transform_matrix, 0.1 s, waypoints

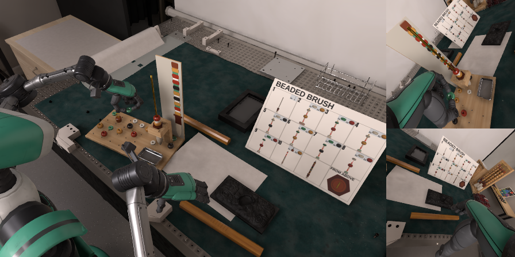R 382 -311 1033, 0 0 -100, 92 -38 0, 96, tips 15 -12 123, 21 106 124, 4 106 125, -13 107 122, -28 104 102. L 533 85 1007, 0 0 -100, -87 50 0, 8, tips 18 -30 106, 18 -62 108, 7 -44 65, -10 -42 57, -22 -41 52. Base. Camera 116 -598 1706, 52 47 -72, 66 -75 -1
right matrix: 0.382 0.924 0.001 0.382 0.924 -0.382 -0.004 -0.311 -0.003 0.002 -1.000 1.033; gripper: 0.096; thumb: 0.015 -0.012 0.123; index: 0.021 0.106 0.124; middle: 0.004 0.106 0.125; ring: -0.013 0.107 0.122; little: -0.028 0.104 0.102
left matrix: -0.502 -0.865 -0.002 0.533 -0.865 0.502 -0.002 0.085 0.003 0.000 -1.000 1.007; gripper: 0.008; thumb: 0.018 -0.030 0.106; index: 0.018 -0.062 0.108; middle: 0.007 -0.044 0.065; ring: -0.010 -0.042 0.057; little: -0.022 -0.041 0.052
base: 0.000 0.000 0.000

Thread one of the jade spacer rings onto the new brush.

right matrix: 0.374 0.927 0.002 0.382 0.927 -0.374 -0.002 -0.311 -0.002 0.002 -1.000 1.033
left matrix: -0.445 -0.896 0.000 0.537 -0.896 0.445 -0.004 0.083 0.004 -0.002 -1.000 1.037; gripper: 0.004; thumb: 0.018 -0.032 0.104; index: 0.018 -0.059 0.106; ring: -0.011 -0.043 0.057; little: -0.021 -0.041 0.052
base: 0.000 0.000 -0.001
